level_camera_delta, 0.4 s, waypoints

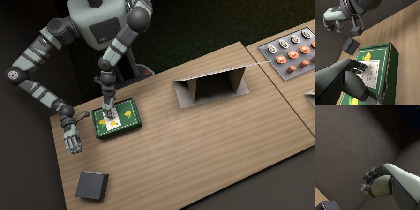R -395 758 94, 39 47 -79, 21 -88 -42, 13, tips 13 34 104, 18 60 105, 4 60 105, -11 61 102. L -306 851 320, 2 100 8, 29 -9 95, 81, tips 12 11 103, 18 -88 105, 4 -90 106, -11 -91 102. Base. Camera 1732, -6 93 36, 100 6 0

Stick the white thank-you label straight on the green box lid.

R499499501500500500501t501499500i500500500m500500500 L469504527500500500500t500500500i500498500m499501499 B500500500
